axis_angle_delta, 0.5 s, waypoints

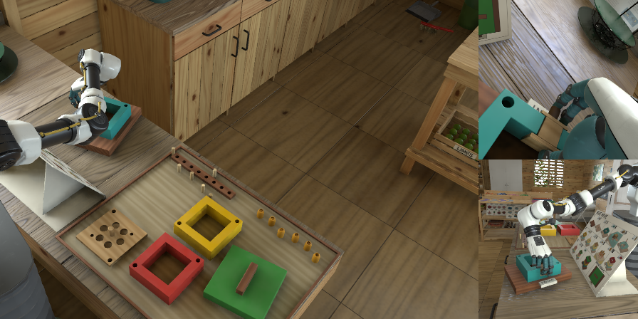R 445 -587 75, -1 0 -100, 83 56 -1, 41, tips 15 13 124, 23 80 125, 5 58 126, -10 43 56, -22 42 51. Base. Camera -899 -51 1288, 49 -49 -72, -63 -77 10

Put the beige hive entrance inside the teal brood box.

position: -0.1 -0.1 0.0; rotation: -0.95 -0.11 0.30 0.1; gripper: 6.1; thumb: 0.0 -1.1 0.0; index: 0.0 1.2 0.0; middle: 0.0 1.8 0.0; ring: 0.0 -0.1 0.2; little: 0.0 -0.1 0.1
base: 0.0 0.0 0.0
